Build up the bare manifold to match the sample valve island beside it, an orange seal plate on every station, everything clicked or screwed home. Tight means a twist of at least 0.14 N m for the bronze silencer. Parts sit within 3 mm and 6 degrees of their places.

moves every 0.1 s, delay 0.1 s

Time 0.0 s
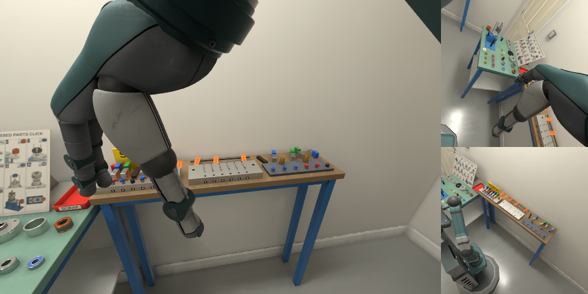C524 R479525279500600500410500543096t515488623i521606624m504606625e559542247 E504524

hold
R500499500
R500495500e500495500
R500489500e501489500
R500484500e501483499
R500480500e500480500
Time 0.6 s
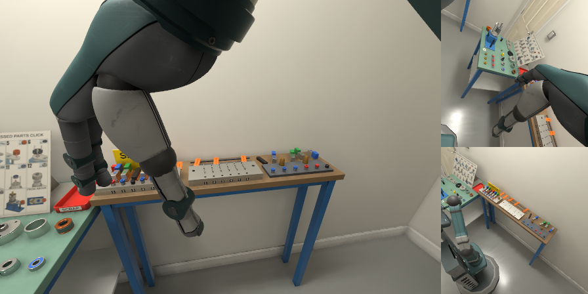C524 R479525279500600499410500543096t515488623i521606624m504606625e559542247 E504524

R500476500e498478501
R500473500e495477502
R500474500e496477502
R500477500e499478501
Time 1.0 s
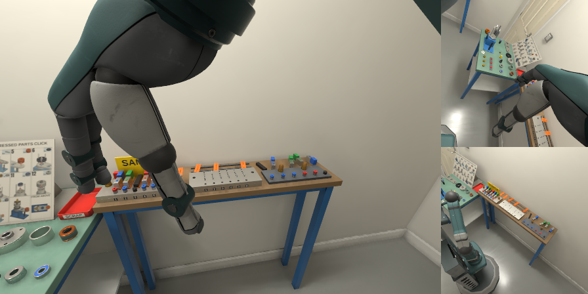C524 R479524279500600499410500543096t515488623i521606624m504606625e558541247 E504524

R501478500e500478500
R501480500e501479499
R500479500e500479500
R500479500e501479500
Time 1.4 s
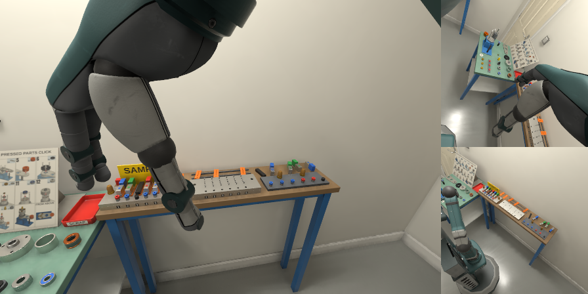C524 R479523279500600499410500543096t515488623i521606624m504606625e557541248 E504524

R500479500e500478500
R500478500e500479500
R500479500e500479500
R500479500e500479500
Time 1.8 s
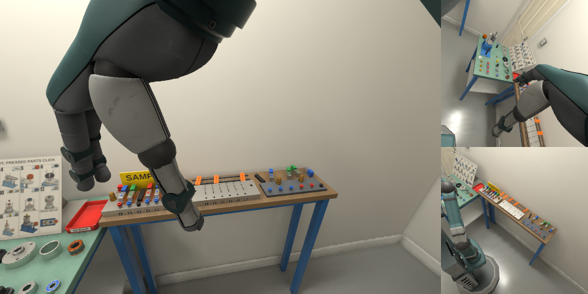C524 R479523279500600500410500543096t515488623i521606624m504606625e557541248 E504524

R501480500e501479499
R500480500e501479499
R500479500e500479500
R500479500e500479500
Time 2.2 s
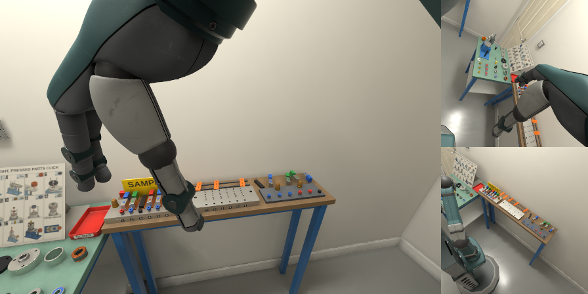C524 R479523279500600500410500543096t515488623i521606624m504606625e557541247 E504524

R500479500e500479500
R500479500e500479500
R500478500e500479500
R500480500e502479499
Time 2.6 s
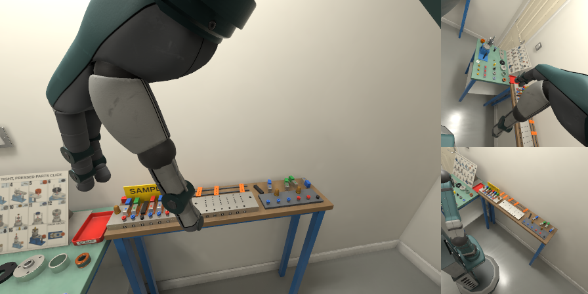C524 R479523279500600499410500543096t515488623i521606624m504606625e557541248 E504524

R500484500e505479498
R500489500e506484497
R500494500
hold
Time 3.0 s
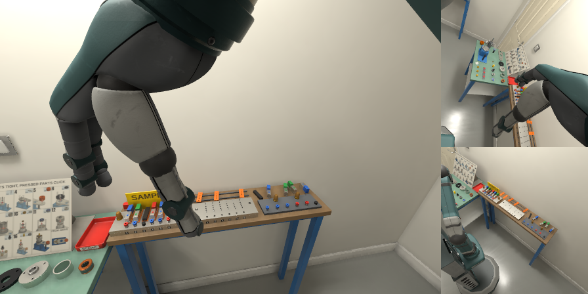C524 R479525279500600499410500543096t515488623i521606624m504606625e559542247 E504524

hold
hold
hold
B501500503
B504500512
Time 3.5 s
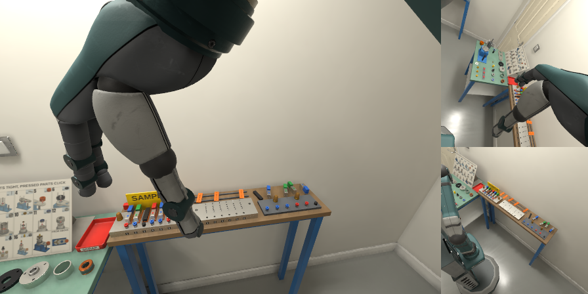C524 R479525279500600499410500543096t515488623i521606624m504606625e559542247 E504524

B507500523
B511500535
B514501545
R500500500 B518501554
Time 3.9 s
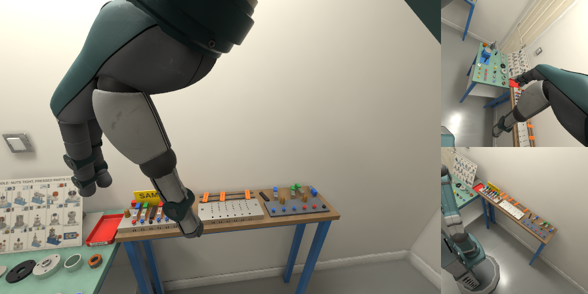C524 R479525279500600500410500543096t515488623i521606624m504606625e559542247 E504524

B520501561
B522501568
B524502575
B526502580
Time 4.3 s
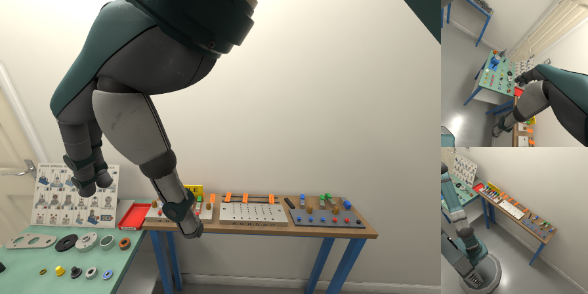C524 R479525279500600499410500543096t515488623i521606624m504606625e559542247 E504524

B526502581
B526502581
B526502581
B526502580
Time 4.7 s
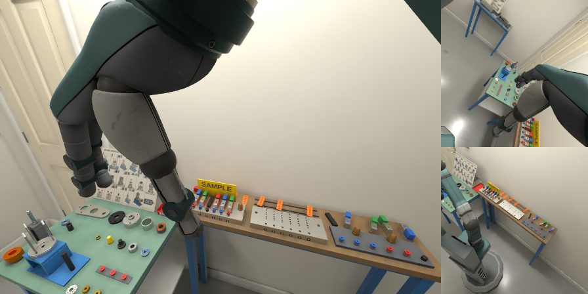C524 R479525279500600499410500543096t515488623i521606624m504606625e559542247 E504524

R500500500 B525502576
B523502570
B521501564
B518501556
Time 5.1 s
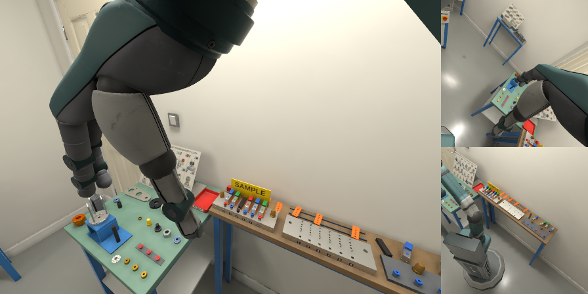C524 R479525279500600499410500543096t515488623i521606624m504606625e559542247 E504524

B516501548
B513501539
B509501527
B505500516
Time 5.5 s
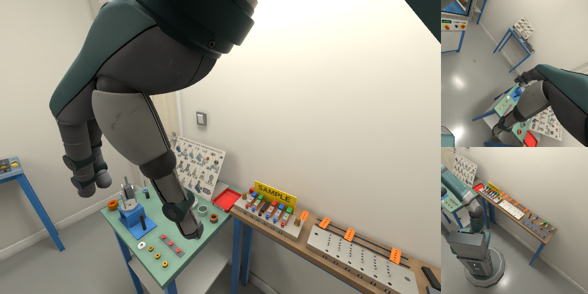C524 R479525279500600499410500543096t515488623i521606624m504606625e559542247 E504524

R500499500
hold
hold
hold
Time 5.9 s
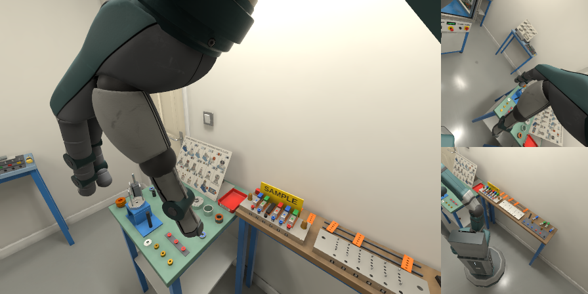C524 R479525279500600500410500543096t515488623i521606624m504606625e559542247 E504524

hold
Ri501500500
Ri502500500m501500500
Ri502500500m502500500
Rm502500500
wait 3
R502505513500505499500t500502501i501497501m500498500
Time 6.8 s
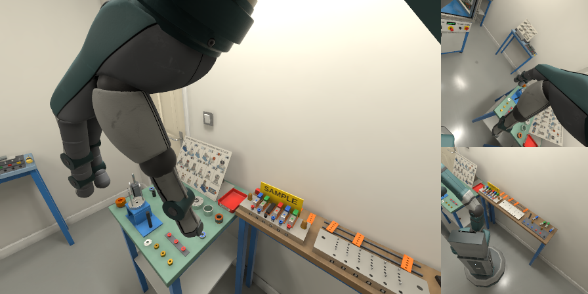C524 R479525279500600500410500543096t515488623i523606624m506606625e559542247 E504524

R503512528499511499500t500511501i501485501m500488500
R505519544499516498500t500512501
R508524556499519498500t500512501i500489500m500488500
R513528563499521497500t500508501i500490500m500488500
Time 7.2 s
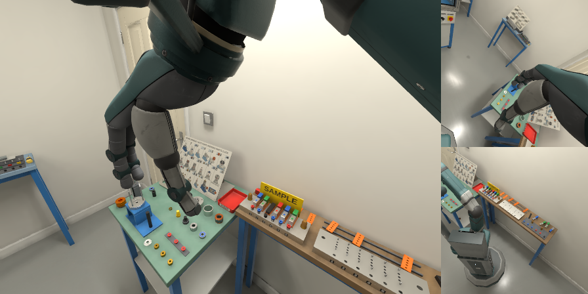C524 R481531292502600498418503557081t515497624i524591626m506595625e557542245 E504524

R520530566498522497500t500504499i500488500m500488500
R528530566499522497500t500503498i500489500m500488500
R535530564499521498500t500507499i500489500m500488500
R541531559499521498500t500510500i500495500m500493500
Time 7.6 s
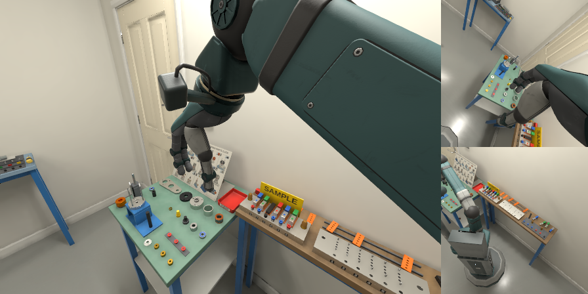C524 R488543317504600493439508579060t515505625i524579626m506581625e552541243 E504524

R547532555498521498500t500511500i500496500m500495500
R553532550498520498500t500511500m500497500
R557532546498520498500t500507499i499494499m500495499
R562532541498520498500t500503500i500499500m500499500
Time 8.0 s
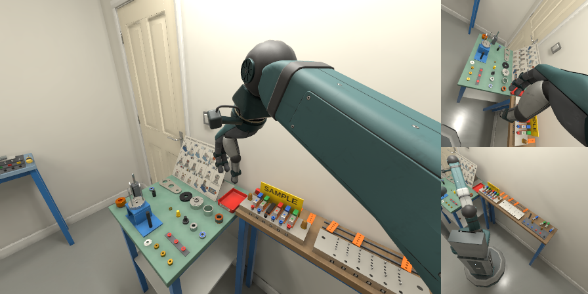C524 R506556338503599488465512593041t515518625i524573626m506574625e548541244 E504524

R566533536498520499500t500508499i499496499m500495499
R569533528498520499500t500501500i500502500m500501500
R571533522498520499500
R574534516498519499500
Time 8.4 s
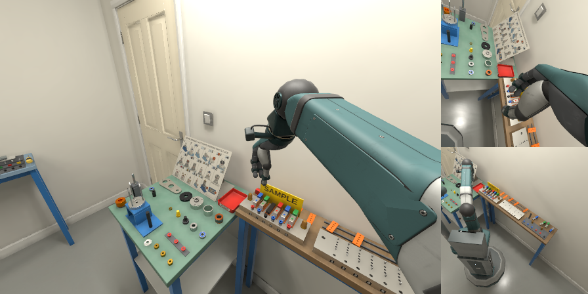C524 R531570351500599483493517598033t515523624i523571625m506571625e544540247 E504524

R575534510498519499500
R576534503498519499500
R575534497498519500500
R575534490498519500500
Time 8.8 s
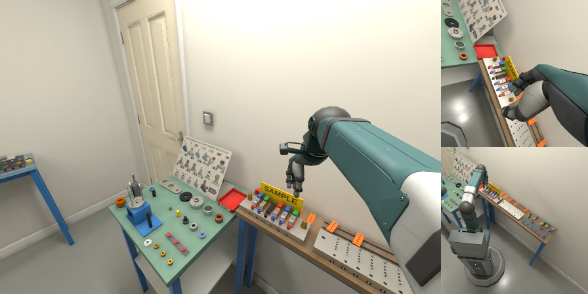C524 R559584354495598480520520596036t515521624i524572625m506573625e543540249 E504524

R574534483497519500500
R572534477497519500500
R569534472498519500500
R566533467498519500500
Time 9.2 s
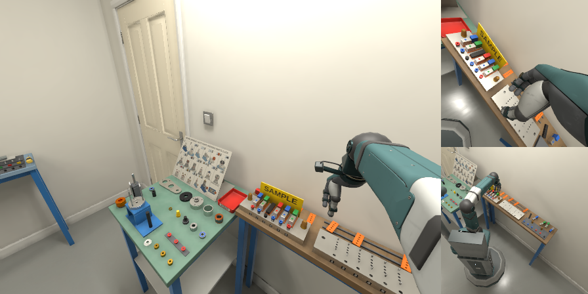C524 R587598347488597478545525586036t515521624i524572625m506573625e543540253 E504524

R561532463498518501500
R557531459498517501500
R552530456498517501500
R547528455498516501500
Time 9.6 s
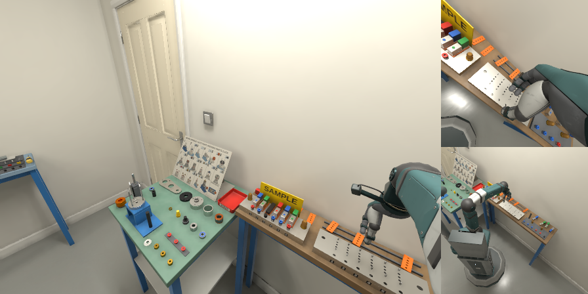C524 R609611333480596480565528571036t515521624i524572625m506573625e544540255 E504524

R542526458498514501500
R533520466499511500500
R524514475499508500500
R514507485
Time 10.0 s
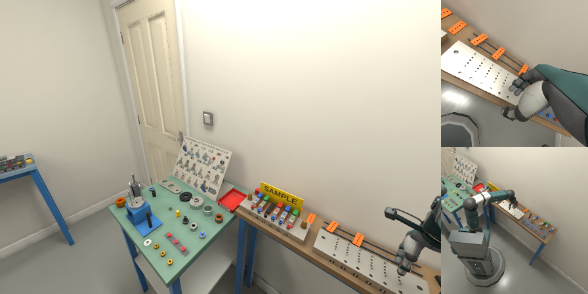C524 R623620319475595482576531557036t515521624i524572625m506573625e547540257 E504524

hold
hold
hold
hold
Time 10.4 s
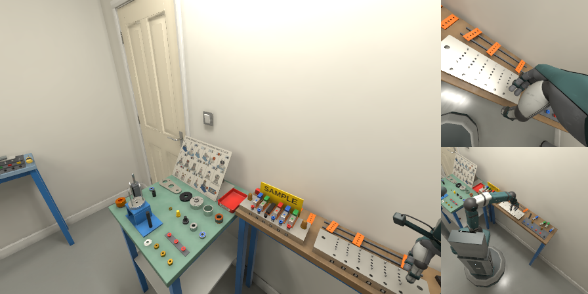C524 R625622316475595482578531555036t515521624i524572625m506573625e548540257 E504524

hold
E498501
E483506
E455515
E421527
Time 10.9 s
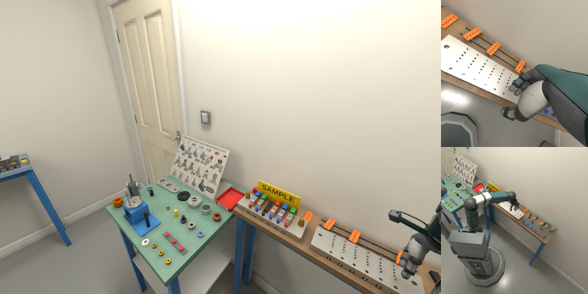C525 R623621320475595481576531557036t515521624i524572625m506573625e547540259 E502525

E389538
E367546
E359548
E365546
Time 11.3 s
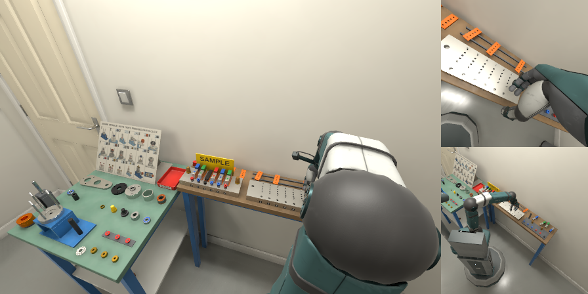C534 R569618366486595472543531585036t515521624i524572625m506573625e528536278 E476534

E386539
E419528
hold
hold
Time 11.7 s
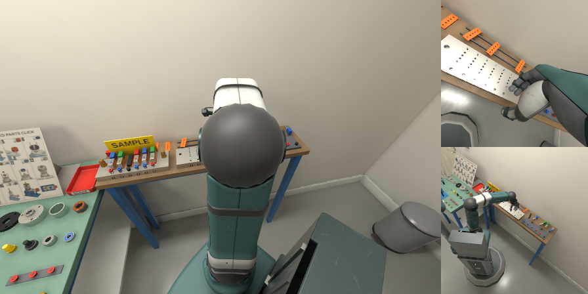C543 R500615385500595469500531595036t515521624i524572625m506573625e503533288 E449543

hold
hold
hold
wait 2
R503494502501501500500
